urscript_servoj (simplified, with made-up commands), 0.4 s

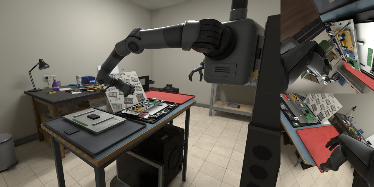R joints -34 104 2 84 -28 44 104, 469 -516 184, 0 0 -100, 84 54 0, 63, tips 16 7 123, 27 86 125, 6 86 125, -16 86 121. L joints 89 38 -127 42 -165 -99 133, 589 138 170, 10 -97 -22, 92 1 38, 0, tips 23 -35 94, 25 -41 68, 6 -39 65, -13 -37 59. Torso joints 739. Base. Camera -165 803 370, 70 -68 -22, -70 -72 -1
right: servoj([-0.5907, 1.8185, 0.0360, 1.4577, -0.4873, 0.7758, 1.8068])
right: rq_move(89)
right: set_thumb([0.016, 0.007, 0.123])
right: set_index([0.027, 0.086, 0.125])
right: set_middle([0.006, 0.086, 0.125])
right: set_ring([-0.016, 0.086, 0.121])
left: servoj([1.5583, 0.6682, -2.2228, 0.7400, -2.8796, -1.7194, 2.3231])
left: rq_move(255)
left: set_thumb([0.023, -0.035, 0.094])
left: set_index([0.025, -0.041, 0.068])
left: set_middle([0.006, -0.039, 0.065])
left: set_ring([-0.013, -0.037, 0.059])
set_torso([0.739])
set_base([0.000, 0.000, 0.0000])

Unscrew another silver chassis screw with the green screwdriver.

right: servoj([-0.5894, 1.8202, 0.0342, 1.4585, -0.4864, 0.7749, 1.8075])
right: rq_move(90)
right: set_thumb([0.017, 0.008, 0.123])
right: set_index([0.027, 0.085, 0.125])
right: set_middle([0.006, 0.087, 0.125])
left: servoj([1.6013, 0.7704, -2.2502, 0.9073, -2.7831, -1.5136, 2.3710])
left: set_thumb([0.023, -0.036, 0.094])
left: set_index([0.024, -0.041, 0.066])
left: set_middle([0.006, -0.043, 0.064])
left: set_ring([-0.013, -0.040, 0.061])
set_base([0.000, 0.000, -0.0002])
